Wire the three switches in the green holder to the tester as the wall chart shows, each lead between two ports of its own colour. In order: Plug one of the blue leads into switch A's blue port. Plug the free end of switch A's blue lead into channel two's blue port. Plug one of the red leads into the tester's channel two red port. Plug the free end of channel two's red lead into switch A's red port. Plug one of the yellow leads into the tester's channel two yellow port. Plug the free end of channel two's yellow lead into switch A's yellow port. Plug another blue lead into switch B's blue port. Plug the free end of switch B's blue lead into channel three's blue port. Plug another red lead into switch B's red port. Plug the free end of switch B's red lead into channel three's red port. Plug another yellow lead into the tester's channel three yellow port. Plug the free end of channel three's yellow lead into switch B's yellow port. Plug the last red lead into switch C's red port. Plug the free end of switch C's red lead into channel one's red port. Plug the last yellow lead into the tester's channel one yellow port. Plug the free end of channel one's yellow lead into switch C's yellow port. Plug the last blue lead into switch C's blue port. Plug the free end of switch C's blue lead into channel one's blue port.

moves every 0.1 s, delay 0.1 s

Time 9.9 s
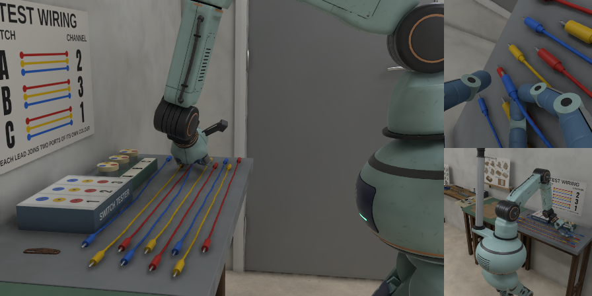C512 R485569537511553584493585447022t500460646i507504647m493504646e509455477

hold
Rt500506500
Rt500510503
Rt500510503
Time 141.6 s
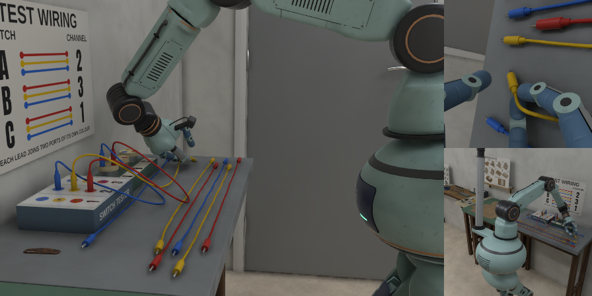C512 R476569543548558566466581452021t500461647i507504647m493504647e506468486

hold
R501500500501500500500
hold
hold
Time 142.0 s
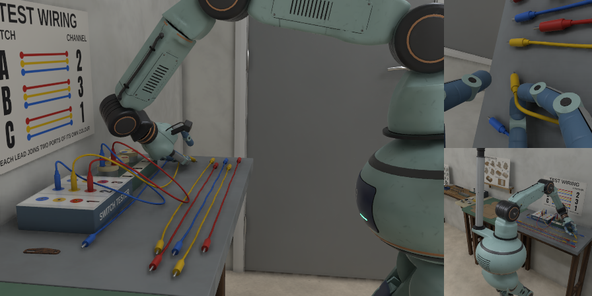C512 R476569543550553569469585457021t500461647i507504647m493504647e504474484

hold
hold
Rt500507500
Rt500511503
Rt500511503
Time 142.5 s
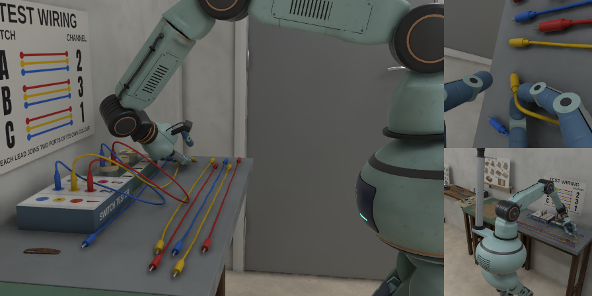C512 R476569543550553569469585457019t500464647i507504647m493504647e504474484

Rt500513501
Rt500517498
Rt500513497
Rt500508498
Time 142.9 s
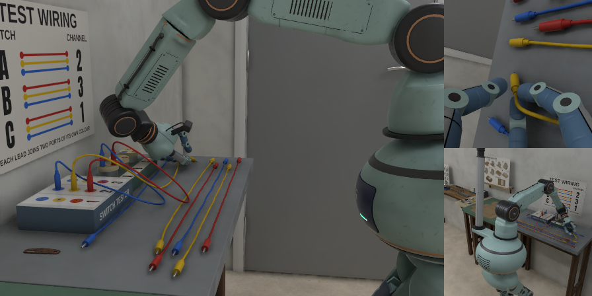C512 R476569543550553569469585457007t500482648i507504647m493504647e504474484

hold
hold
R500488500497497500500t500505500i495498500m505497500
R500474500493493501500t500505500
R498459499488489502500t500505500i495497500m506497500
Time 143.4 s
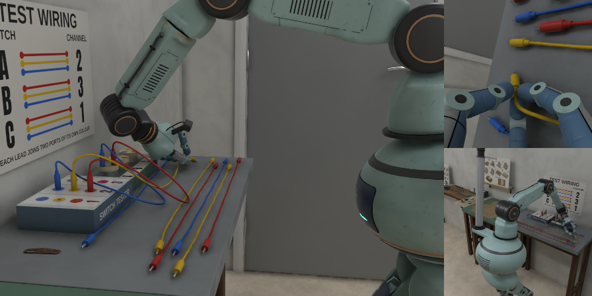C512 R476568543549554569470584456003t500487647i507504647m493504647e504472484

R496451497484486503500t500507499i497499498m502499498
R492444492480483503500t500508499i498499498
R488441486477479503500t500505499i496498498m504498498
R483445480476478504500t500507496i489492494m512492494
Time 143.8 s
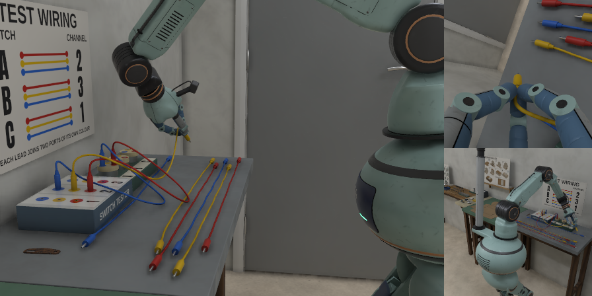C512 R475551542535568565477573436000t500490648i506504648m494504649e516446483

R476450475475478504500t500507495i488491493
R469461466476479504500m513492493
R463471458476479504500
R458483452477480503500
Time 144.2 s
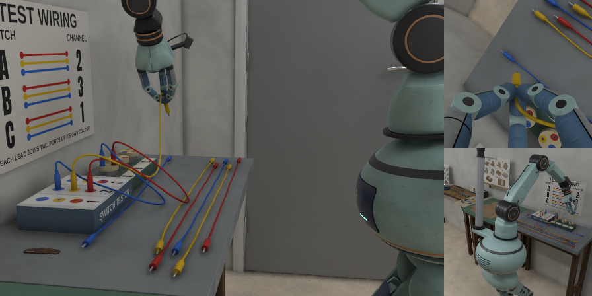C512 R463527529510591541502541409000t500490648i506503648m495502648e530428480

R455495449479481503500
R455511448481483503500
R460524450484486503500
R472537464488490502500
